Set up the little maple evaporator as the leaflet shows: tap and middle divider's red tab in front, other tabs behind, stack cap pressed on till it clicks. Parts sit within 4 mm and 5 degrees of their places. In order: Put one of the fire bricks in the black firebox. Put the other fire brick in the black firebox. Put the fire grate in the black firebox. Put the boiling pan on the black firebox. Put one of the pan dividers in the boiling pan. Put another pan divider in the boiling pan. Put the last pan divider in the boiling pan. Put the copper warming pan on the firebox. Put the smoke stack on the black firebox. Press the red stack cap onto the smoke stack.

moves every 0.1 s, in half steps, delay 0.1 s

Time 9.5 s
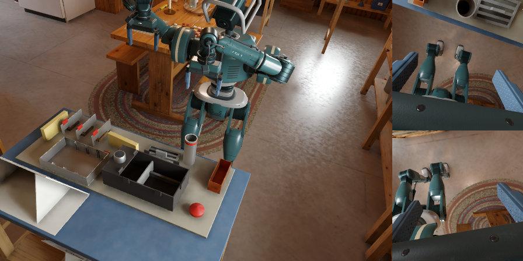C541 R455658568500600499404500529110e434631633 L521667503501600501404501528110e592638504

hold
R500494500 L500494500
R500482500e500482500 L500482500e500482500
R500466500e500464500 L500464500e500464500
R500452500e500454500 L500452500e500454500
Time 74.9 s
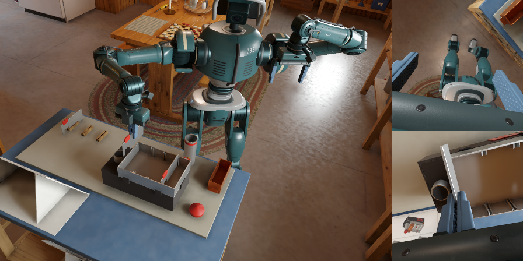C541 R460694458499600499593500463002e426653521 L599649502500600501401501485110e665617531

R530530465
R511530485
R502516495
hold
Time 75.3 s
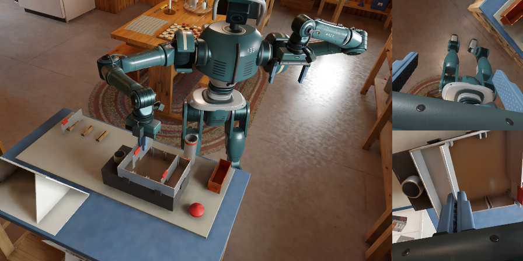C541 R471698446499600498593500463002e431655511 L599649502500600501401501485110e665617531

R500502500
hold
hold
hold
R501504503500498500500
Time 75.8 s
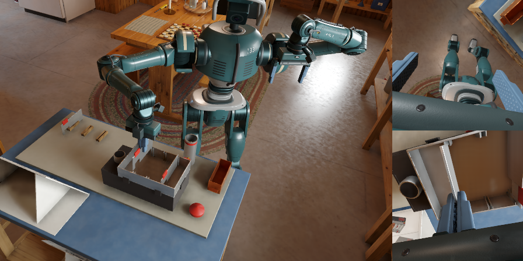C541 R471699446499600498593500463002e431655511 L599649502500600501401501485110e665617531

R501508503
R500510500
R500510500
R501508503
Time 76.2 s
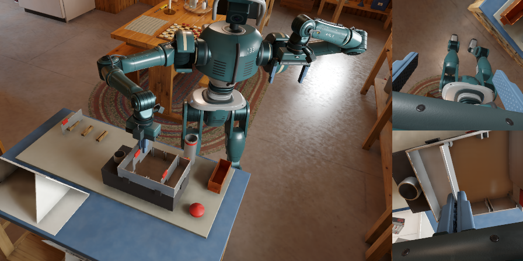C541 R471700446499600498593500463002e431656511 L599649502500600501401501485110e665617531

R502504505
R501504503
R502508501503500499500
R500512500
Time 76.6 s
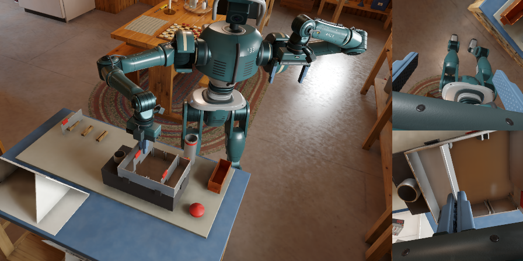C541 R471702447499600498593500463002e431656512 L599649502500600501401501485110e665617531

R500512500503500499500
R499510497503500497500
R499510497
R499510497503500499500
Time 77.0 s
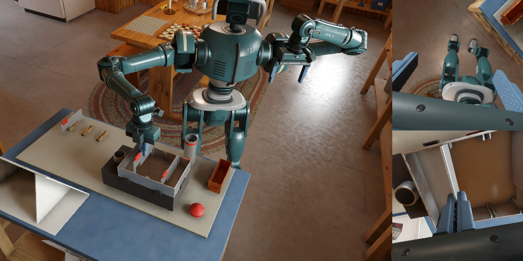C541 R471704447500600500593500463002e431657511 L599649502500600501401501485110e665617531

R498510499
R500510500
R500510500
R500510500
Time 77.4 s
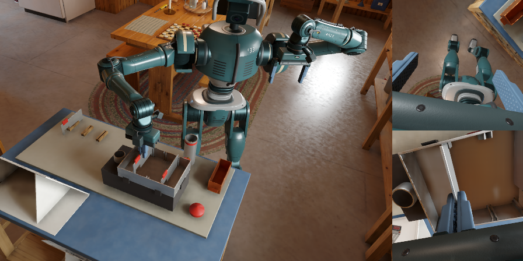C541 R471706446501600501593500463002e431657511 L599649502500600501401501485110e665617531

R500510500
R500510500
R500510500
R500512500
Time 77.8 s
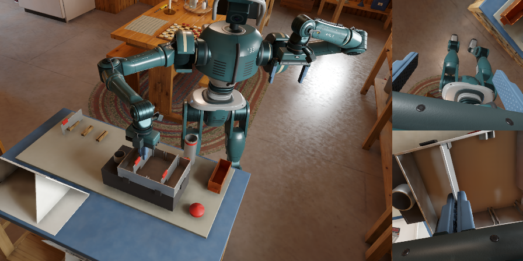C541 R471709446501600501593500463002e431658511 L599649502500600501401501485110e665617531

R500512500
R500510500
R500510500
R500510500
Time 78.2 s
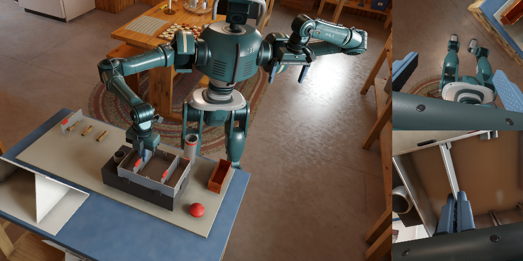C541 R471711446501600501593500463002e431659511 L599649502500600501401501485110e665617531

R500510500
hold
hold
hold
R500504500500500500514
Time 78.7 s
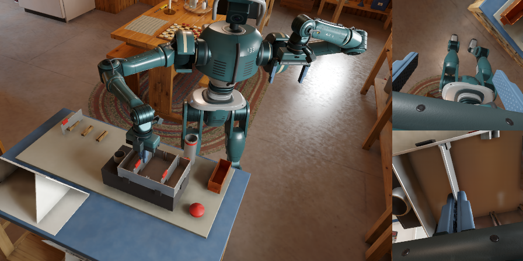C541 R471713446501600501593500463002e431659511 L599649502500600501401501485110e665617531

hold
hold
hold
hold
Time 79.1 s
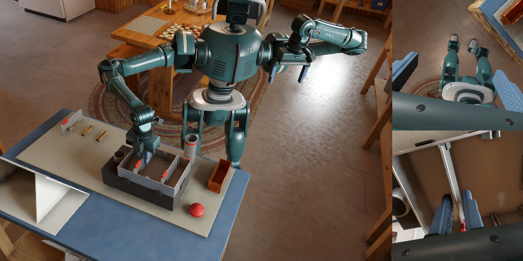C541 R471713446501600501593500463016e431659511 L599649502500600501401501485110e665617531

hold
R500478500
R497458503
R481446518
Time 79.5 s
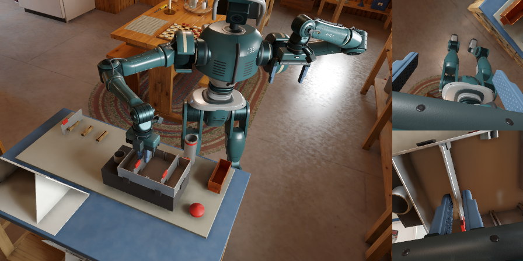C541 R471710446501600501593500463016e431659511 L599649502500600501401501485110e665617531

R459448539
R431466562
R412492577500500500508
R402508584
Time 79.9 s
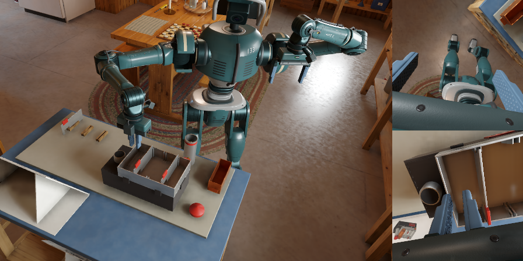C541 R460701456501600501593500463016e426656520 L599649502500600501401501485110e665617531

R402516584
R405522583
R404526580e487484604
R404528580e497486597
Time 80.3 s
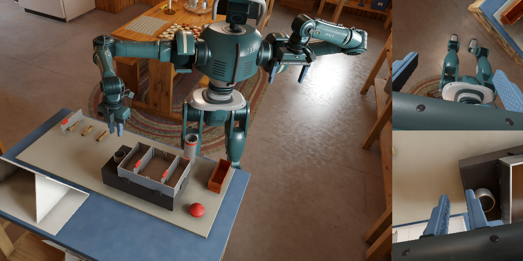C541 R438705474500600501593500463024e419652545 L599649502500600501401500485110e665617531

R404530580e503486593 L500500500
R405530583e509484585
R405530583e512486577
R404532580e513490565
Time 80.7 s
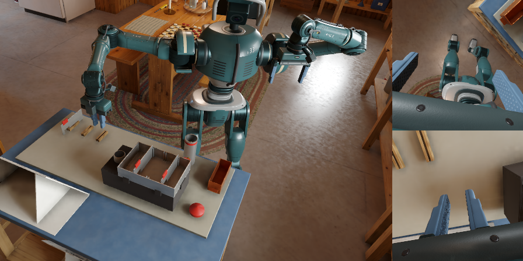C541 R418712492501600501593500463024e419648565 L599649502500600501401501485110e665617531

R401534581e513492554
R405534583e514494548
R408534584e515498541
R412534581e511504531
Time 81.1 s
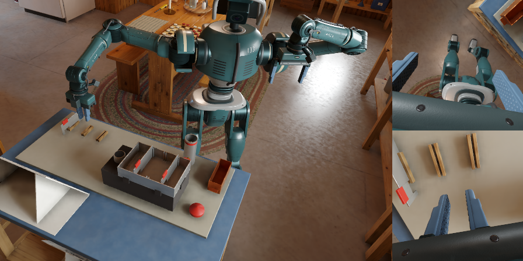C541 R397719509501600501593499463024e422647577 L599649502500600501401501485110e665616531

R414532576e505510518
R425530561
R442530547
R466520527
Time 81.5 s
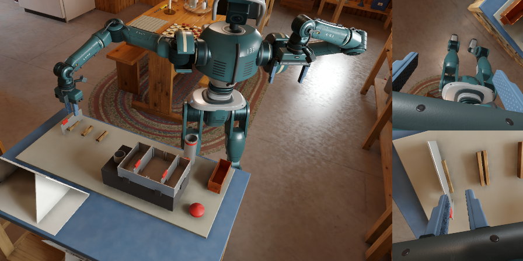C541 R380726524501600501593499463024e423648582 L599649502500600501401501485110e665617531

R486510511
R497504503
hold
hold
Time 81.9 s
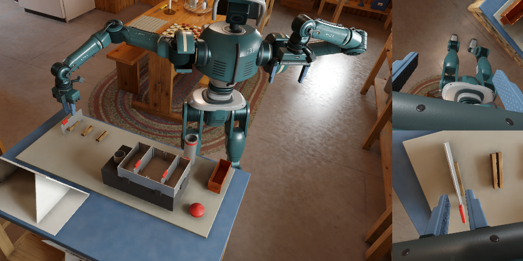C541 R377728527501600501593500463024e423649581 L599649502500600501401501485110e665617531

hold
R498520499
R498538499500502500500
R498544499
R500538500
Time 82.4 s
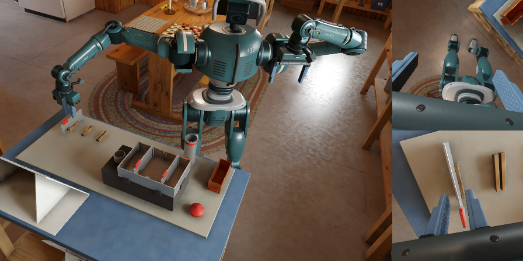C541 R377731527501600501593500463024e423650580 L599649502500600501401501485110e665617531

R500526500
R500514500e500510500
hold
hold
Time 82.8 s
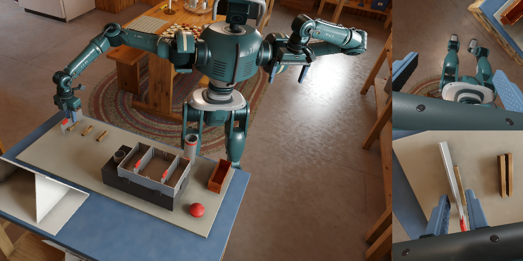C541 R376738526501600501593500462024e422652578 L599649502500600501401501485110e665617531

hold
R499500502500500500476
hold
hold
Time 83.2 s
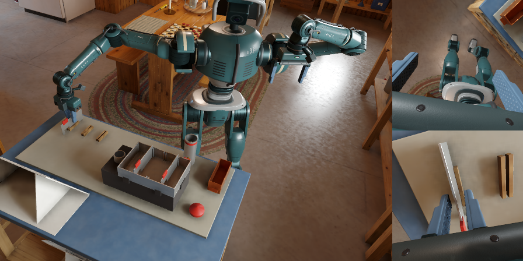C541 R376739527500600501593500462016e422652578 L599649502500600501401501485110e665617531

hold
hold
hold
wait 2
R501480498500498500500
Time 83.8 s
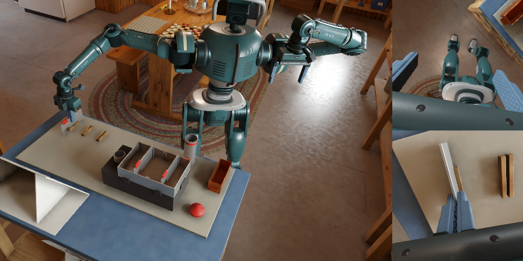C541 R376739527500600501593500462002e422652578 L599649502500600501401501485110e665617531

R508460492500492500500
R534444473500472500500
R563438451501448498500
R577438438503432499500e501488503
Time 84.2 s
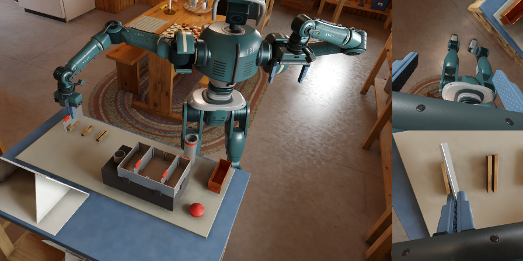C541 R379731524500600500596500471002e423650580 L599649502501600501401501485110e665617531

R584442432501424498500e498496495 Le502502496
R589446427499422497500e495494482
R590452430501422498500e491500472
R592452425501420498500e487502459
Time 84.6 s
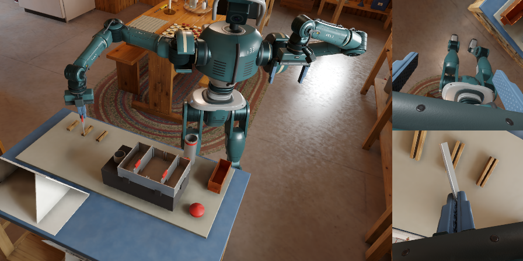C541 R400717509500600502595500532002e423647579 L599649502500600501401501485110e665617531

R590454424501422498500e486504448
R589458426501422498500e485510439
R589458426501422498500e486512433
R590458428501422498500e489510425
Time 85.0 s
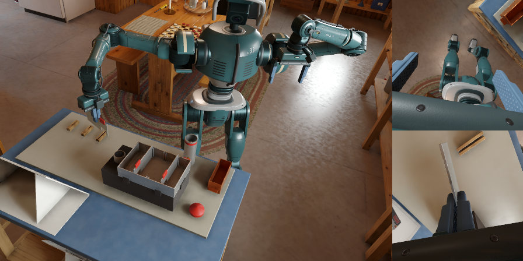C541 R417709495500600502566499575002e420648569 L599649502500600501401501485110e665617531

R592462429501422498500e493512416
R592464429500422496500
R588464429500422496500
R585466430501422498500
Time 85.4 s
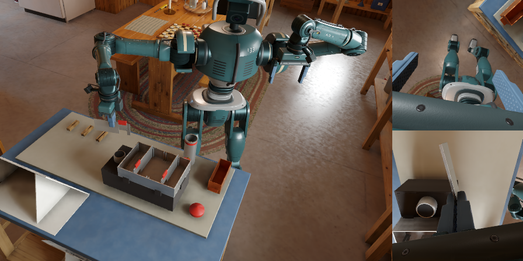C541 R437700480500600502513498599002e418651551 L599649502500600501401501485110e665617531

R588468429501422498500
R590470428499422497500
R590472428499422497500
R587478431499422497500
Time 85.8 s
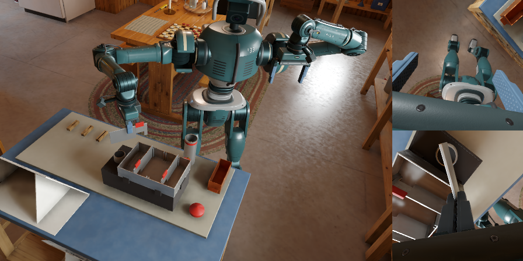C541 R458692463500600503449498586002e422653529 L599649502500600501401501485110e665617531

R587486431499424497500e550498406
R585500430499430497500e553496414
R578514436499438497500
R555534454499462497500
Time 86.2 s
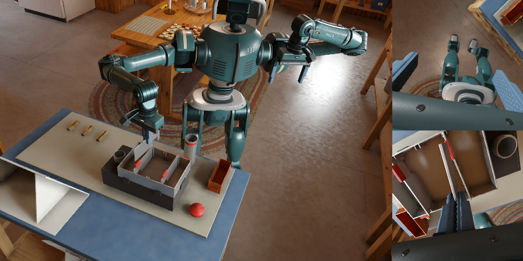C541 R476691448501600503412499547002e433653508 L599650502500600501401501485110e665617531

R533546475
R512538492
R505518498
hold
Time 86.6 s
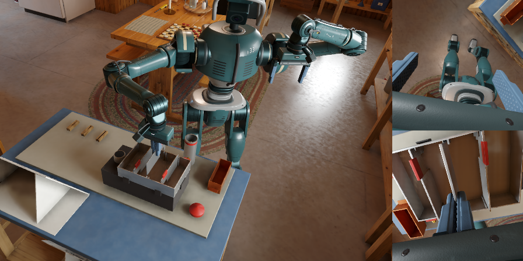C541 R483698443501600503407500537002e439656501 L599649502500600501401501485110e665617531

R500502500
hold
hold
hold
R502504501499500502500
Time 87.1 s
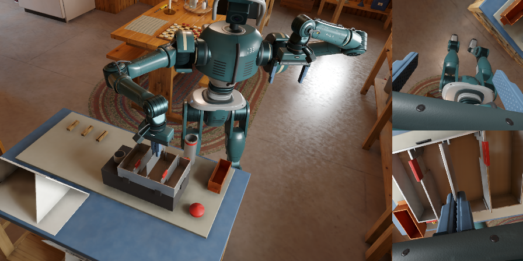C541 R483699443501600503407500537002e439656501 L599649502500600501401501485110e665617531

R502508501
R502510501
R501510498
R500508496
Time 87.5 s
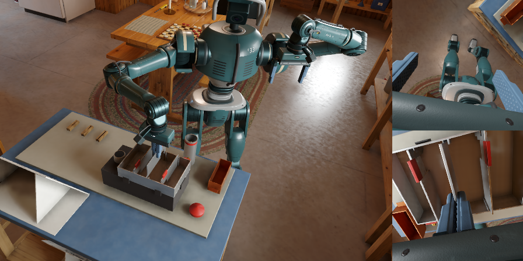C541 R483700443500600502407500537002e439657501 L599649502500600501401501485110e665617531

R500504496
R499506497
R501508498
R500510500497500501500
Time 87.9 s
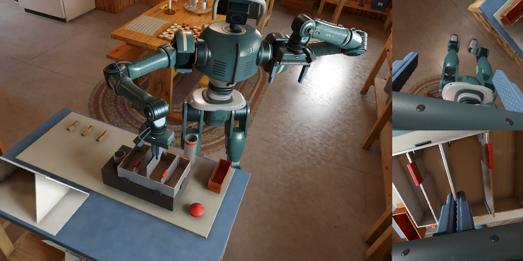C541 R483702442501600502407500537002e439657501 L599649502500600501401501485110e665617531

R501510503
R501512503496500500500
R501512503
R501510503497500501500
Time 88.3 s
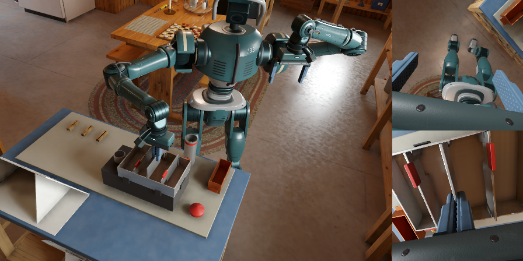C541 R483704443500600500407500537002e439658502 L599649502500600501401501485110e665617531

R500510500
R500510500
R500510500
R500510500
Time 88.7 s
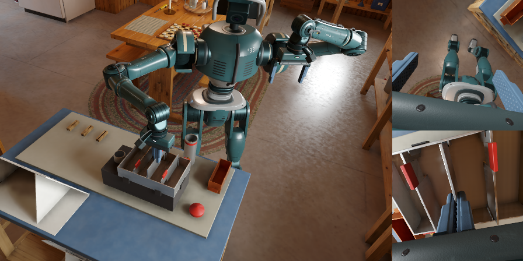C541 R483707443500600499407500537002e438659502 L599649502500600501401501485110e665617531

R500512500
R500512500
R500510500
R500510500
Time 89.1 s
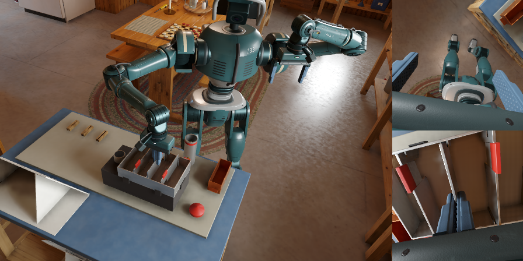C541 R483709443500600499407500537002e438660502 L599649502500600501401501485110e665617531

R500512500
R500512500
R500510500
R500508500
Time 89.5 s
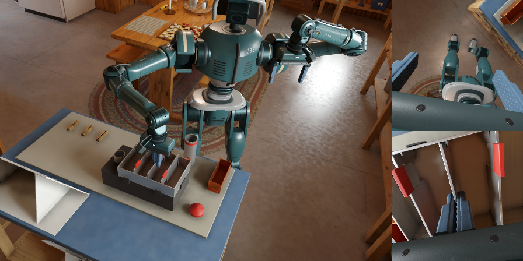C541 R483712443500600499407500537002e438661502 L599649502500600501401501485110e665617531

R500508500
hold
hold
R500500500
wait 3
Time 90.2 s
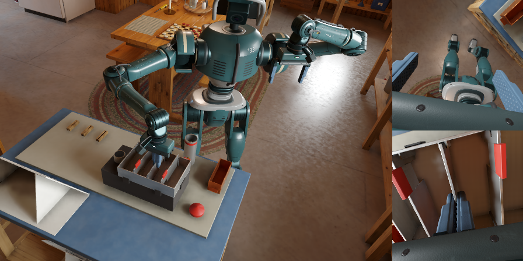C541 R483713443500600499407500537002e438661502 L599649502500600501401501485110e665617531

R500500500500500500514
hold
hold
hold
hold
